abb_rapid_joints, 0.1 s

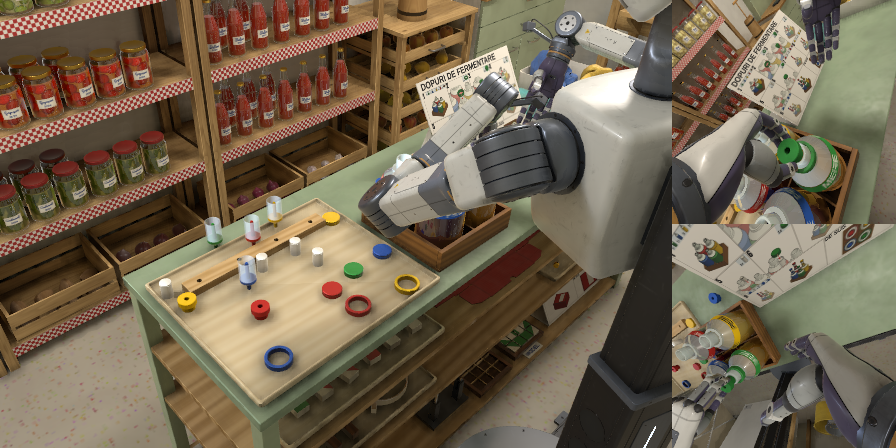R joints 72 41 -66 61 -73 98 -115, 576 -223 269, -58 75 -33, 37 -13 -92, 96, tips 15 -12 123, 21 106 124, 4 106 125, -13 107 122, -28 104 102. L joints 46 14 -56 115 24 -96 47, 491 -34 227, 0 -3 -100, -94 34 -1, 30, tips 14 -23 124, 23 -69 126, 5 -66 125, -10 -43 56, -22 -41 51. Torso joints 768. Base. Camera -549 753 963, 74 -30 -61, -37 -93 0
T_ROB_R: MoveAbsJ [72.0,41.4,-65.9,61.2,-72.9,97.9,-115.1], vmax, fine, tool0;
T_ROB_R: g_MoveTo 96.0;
T_ROB_R: Set_thumb [15.0,-12.0,123.1];
T_ROB_R: Set_index [21.1,105.7,124.2];
T_ROB_R: Set_middle [4.0,106.2,125.3];
T_ROB_R: Set_ring [-12.5,106.7,121.6];
T_ROB_R: Set_little [-28.1,104.4,102.2];
T_ROB_L: MoveAbsJ [45.9,13.9,-56.0,114.6,23.5,-96.2,47.3], vmax, fine, tool0;
T_ROB_L: g_MoveTo 30.0;
T_ROB_L: Set_thumb [14.4,-22.6,124.1];
T_ROB_L: Set_index [22.6,-69.3,125.6];
T_ROB_L: Set_middle [4.8,-66.0,124.9];
T_ROB_L: Set_ring [-10.2,-42.7,55.5];
T_ROB_L: Set_little [-21.7,-41.5,50.9];
Set_torso [767.8];
Set_base [0.0,0.0,0.0];

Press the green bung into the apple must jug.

T_ROB_L: MoveAbsJ [45.6,14.1,-56.2,114.4,23.2,-95.8,47.2], vmax, fine, tool0;
T_ROB_L: g_MoveTo 15.3;
T_ROB_L: Set_thumb [19.0,-62.1,107.7];
T_ROB_L: Set_index [20.4,-44.9,117.1];
T_ROB_L: Set_middle [4.8,-46.6,115.8];
T_ROB_L: Set_ring [-10.5,-42.6,55.6];
T_ROB_L: Set_little [-21.3,-41.4,50.9];
Set_base [0.0,0.1,0.0];
